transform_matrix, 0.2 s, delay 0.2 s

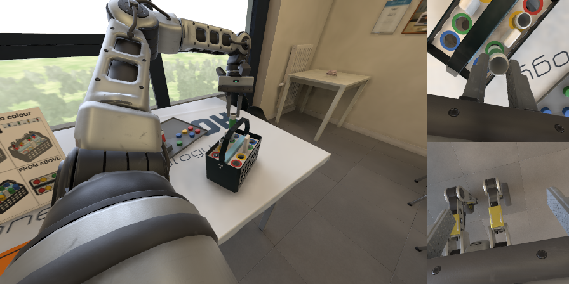R 351 -198 1047, 0 0 -100, 0 -100 0, 110. L 397 437 974, -17 -22 -96, -79 62 0, 23. Base. Head 58 36. Camera 86 74 1190, 43 69 -59, 85 -53 0
right matrix: 1.000 0.000 0.000 0.351 0.000 -1.000 0.000 -0.198 0.000 0.000 -1.000 1.047; gripper: 0.110
left matrix: -0.593 -0.787 -0.170 0.397 -0.757 0.617 -0.215 0.437 0.274 0.000 -0.962 0.974; gripper: 0.023
base: 0.000 0.000 0.000
head: 1.012 0.627

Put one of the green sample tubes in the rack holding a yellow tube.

left matrix: -0.593 -0.787 -0.171 0.396 -0.758 0.617 -0.211 0.436 0.271 0.005 -0.963 0.951; gripper: 0.000
head: 1.010 0.627
